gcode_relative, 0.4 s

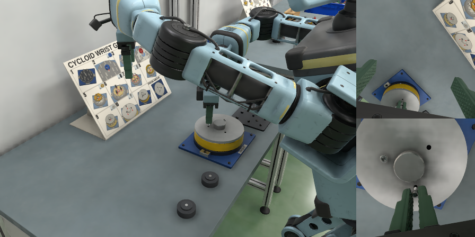R 421 38 100, 0 0 -100, -50 87 0, 10. L 618 188 302, 0 0 -100, 60 -80 0, 110. Base. Camera 12 855 688, 46 -70 -54, -84 -54 0

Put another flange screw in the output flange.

T1 G91 G1 X0.2 Y0.3 Z-2.9 A0.0 B0.0 C0.0 S0.0
